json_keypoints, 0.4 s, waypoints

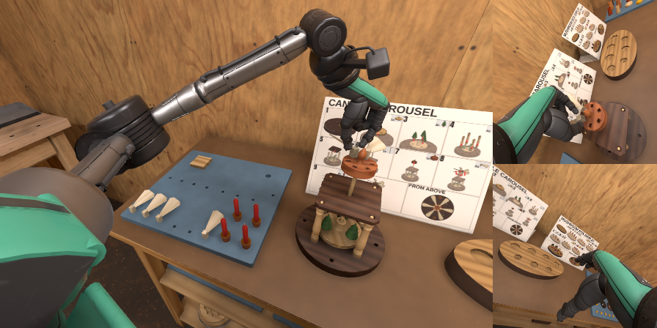R 382 -415 332, 25 0 -97, 97 0 25, 96, tips 15 -12 123, 21 106 124, 4 106 125, -13 107 122, -28 104 102. L 544 117 271, -2 1 -100, -79 61 2, 8, tips 15 -31 124, 15 -63 126, 6 -44 73, -10 -40 64, -21 -39 59. Base. Head 36 32. Camera 108 53 508, 64 50 -58, 59 -80 -5
{"right": {"points": [351.6, -414.9, 448.1, 325.9, -415.4, 317.4, 438.1, -415.0, 346.8], "thumb": [15.0, -12.0, 123.1], "index": [21.1, 105.6, 124.2], "middle": [4.0, 106.2, 125.3], "ring": [-12.5, 106.7, 121.6], "little": [-28.1, 104.4, 102.2]}, "left": {"points": [545.9, 116.4, 390.5, 532.5, 125.9, 270.8, 554.5, 109.1, 270.3], "thumb": [14.5, -30.7, 124.0], "index": [15.4, -63.0, 125.6], "middle": [6.2, -43.6, 73.0], "ring": [-9.7, -40.2, 64.2], "little": [-21.1, -38.8, 58.9]}, "base": [0.0, 0.0, 0.000], "head": [0.636, 0.557]}

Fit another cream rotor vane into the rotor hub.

{"right": {"points": [352.1, -414.7, 448.9, 325.6, -414.7, 318.3, 438.0, -414.7, 347.0]}, "left": {"points": [514.2, 155.1, 412.1, 500.9, 164.6, 292.4, 523.1, 147.6, 291.8], "thumb": [14.7, -30.4, 124.1], "index": [14.6, -63.0, 125.6], "middle": [6.1, -43.6, 74.2], "ring": [-9.7, -40.6, 65.4], "little": [-21.2, -39.0, 59.9]}, "base": [0.2, 0.1, 0.001]}
